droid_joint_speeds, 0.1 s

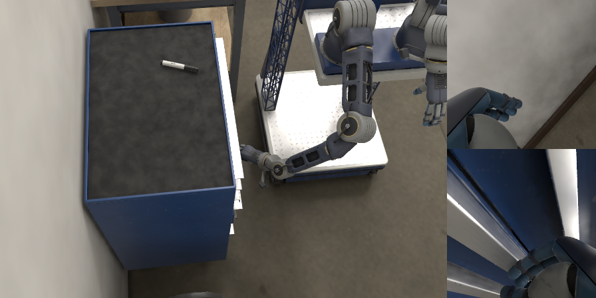R joints 1 109 -42 79 -10 38 130, 418 -509 63, -42 -27 -87, -50 -72 47, 9, tips 13 29 104, 17 50 106, 3 50 105, -11 50 102. L joints -33 3 -1 108 -29 41 50, 617 -73 663, 0 0 -100, -100 0 0, 81, tips 13 10 103, 18 -89 104, 3 -89 105, -11 -90 102. Torso joints 604. Camera 1254 -731 1745, -46 8 -88, 12 99 3

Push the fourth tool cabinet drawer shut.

[0.05, 0.01, -0.02, -0.04, -0.01, 0.00, -0.02, 0.89, 0.000, 0.000, 0.000, 0.000, 0.000, 0.000, 0.000, 0.000, 0.000, 0.000, 0.000, 0.000, 0.00, 0.00, 0.00, 0.00, 0.00, 0.00, 0.00, 0.00, 0.000, 0.000, 0.000, 0.000, 0.000, 0.000, 0.000, 0.000, 0.000, 0.000, 0.000, 0.000, 0.000]
